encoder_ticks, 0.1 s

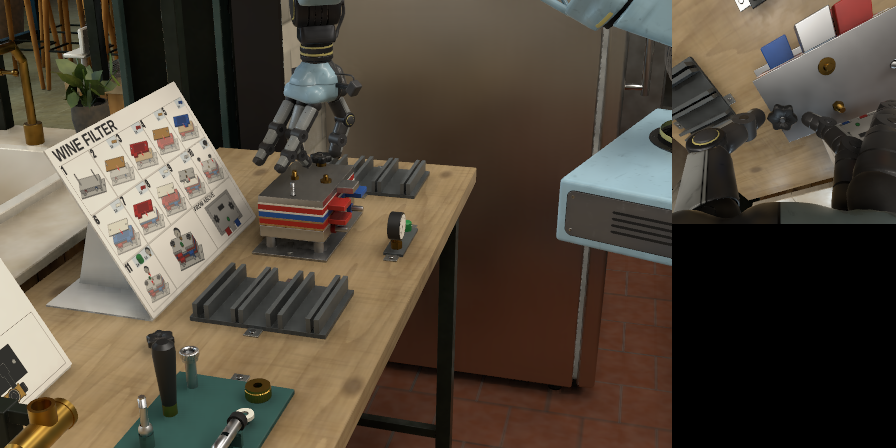R joints -23 57 -49 92 51 55 -123, 780 -103 135, 0 0 -100, 19 98 0, 49, tips 0 -38 176, 30 122 159, 0 35 178, -30 122 159. Torso joints 630. Camera -209 1205 684, 54 -74 -39, -81 -58 -2
1784,2701,1494,3097,2624,2674,652,49,0,-38,176,30,122,159,0,35,178,-30,122,159,630

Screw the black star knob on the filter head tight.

1783,2702,1493,3097,2625,2674,655,49,0,-36,176,30,126,156,0,34,178,-30,125,157,630
